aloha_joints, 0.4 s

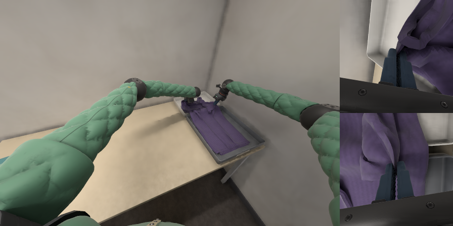R joints 80 36 -92 64 90 -65 -9, 1020 -286 108, 18 18 -97, 60 -80 -4, 5. L joints 85 5 -112 55 54 -66 7, 1072 -20 92, 58 31 -75, -66 -36 -66, 3. Torso joints 749. Base. Camera 153 7 716, 74 10 -66, 13 -99 0
[1.483, 0.080, -1.961, 0.964, 0.937, -1.151, 0.123, 0.03, 1.394, 0.624, -1.605, 1.126, 1.571, -1.131, -0.156, 0.05, 0.749, 0.000, 0.000, 0.000]

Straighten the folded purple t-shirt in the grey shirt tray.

[1.484, 0.080, -1.961, 0.965, 0.935, -1.151, 0.125, 0.01, 1.377, 0.624, -1.610, 1.111, 1.540, -1.103, -0.165, 0.13, 0.749, 0.000, 0.000, 0.000]
